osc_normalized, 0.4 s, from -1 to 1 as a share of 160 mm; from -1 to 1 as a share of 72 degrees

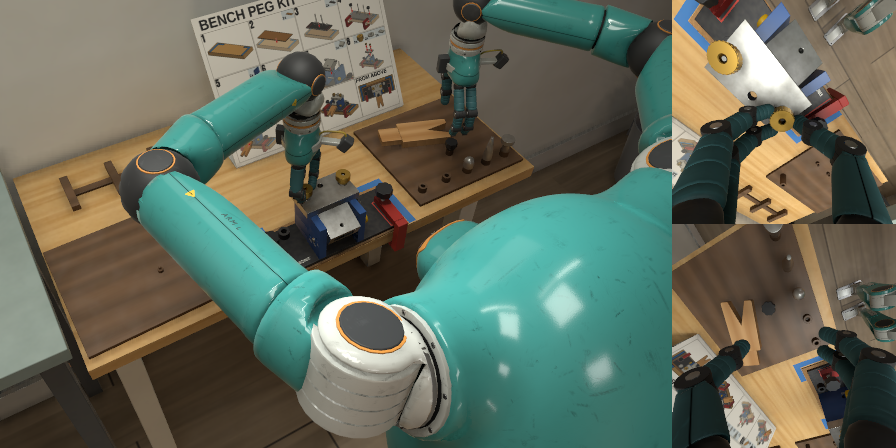R 515 -307 142, 0 0 -100, -93 38 0, 76, tips 0 -47 146, 12 46 147, -12 46 147. L 495 39 129, -1 0 -100, -72 69 1, 15, tips 0 17 145, 12 -18 147, -12 -13 146. Base. Camera -182 425 934, 54 -37 -75, -53 -85 3

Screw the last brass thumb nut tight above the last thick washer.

[0.000, 0.000, 0.000, 0.000, 0.000, 0.000, -0.22, 0.000, 0.000, 0.000, 0.000, 0.000, 0.000, 0.000, 0.000, 0.000, 0.004, 0.007, -0.005, 0.000, 0.001, -0.107, 0.76, 0.000, 0.079, 0.029, 0.000, -0.069, 0.021, 0.000, -0.046, 0.015, 0.000, 0.000, 0.000]
